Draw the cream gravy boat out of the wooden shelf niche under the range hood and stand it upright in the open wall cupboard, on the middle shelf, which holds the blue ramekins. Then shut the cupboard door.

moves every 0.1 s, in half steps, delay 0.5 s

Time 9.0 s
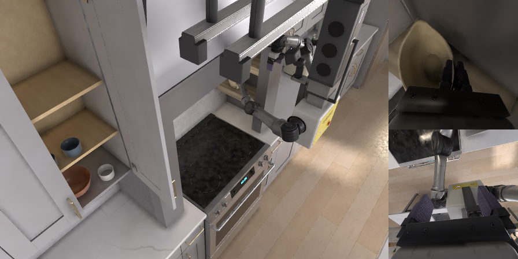C544 R619769661501600499566500575094e674763707 L583875776515567573598500480009e592861665

L465512395500506500500
L481520392501510502500
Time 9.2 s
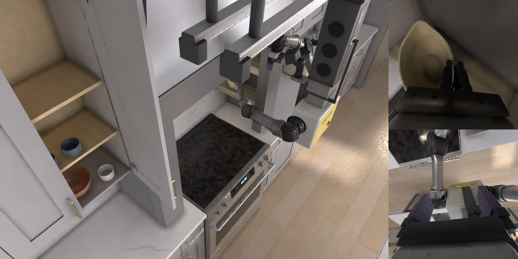C544 R619769661501600499566500575094e674763707 L579874770515567573598500480009e589864662

L492524394503512500500
L507532393500514500500
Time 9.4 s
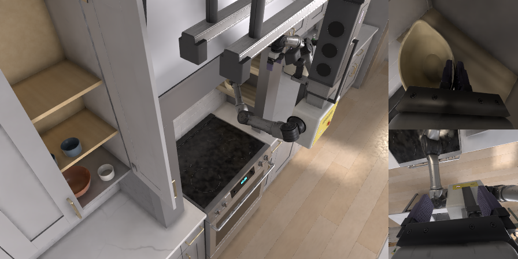C544 R619769661501600499566500575094e674763707 L573873759515567573598500480009e581871654

L518536391500514500500
L524540392500514500500
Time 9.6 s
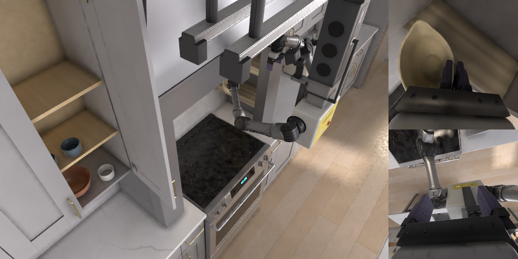C544 R619769661501600499566500575094e674763707 L568875746516567573598500478009e573879641

L527544392500516500500
L525544393501516502500
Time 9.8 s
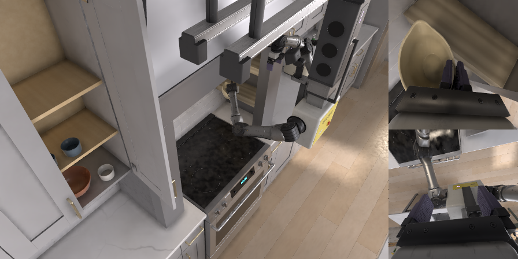C544 R619769661501600499566500575094e674763707 L567877737518567572597501476009e571882636

L524544395501516502500
L524544395500516500500
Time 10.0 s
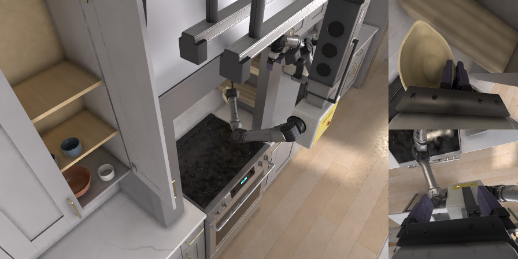C544 R619769661501600499566500575094e674763707 L568880726522567571596500471009e569889627

L525542393500516500500
L526542391500516500500
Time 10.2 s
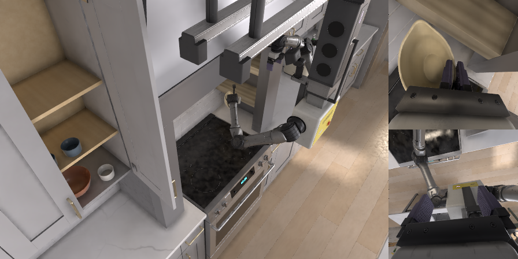C544 R619769661501600499566500575094e674763707 L571885715525567570594500467009e568894616

L528542391503514500500
L527542392503514500500
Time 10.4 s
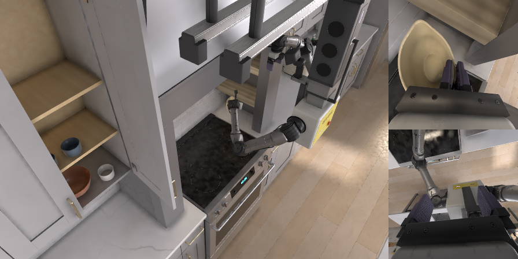C544 R619769661501600499566500575094e674763707 L574890704529567569592500462009e568899606

L528540394500516500500
L525540396500516500500
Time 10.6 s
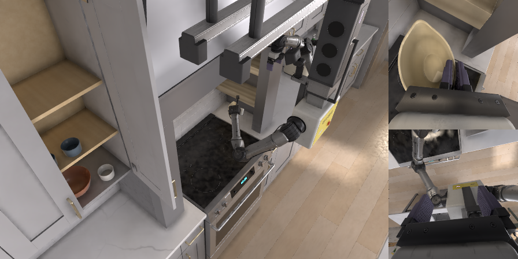C544 R619769661501600499566500575094e674763707 L576894693533567567590500456009e569902595

L523542397500516500500
L524544395500514500500
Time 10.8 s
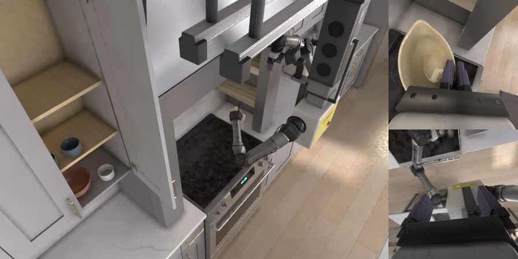C544 R619769661501600499566500575094e674763707 L580900679537567565587500451009e571905577

L522542396501514502500
L522542396501514502500
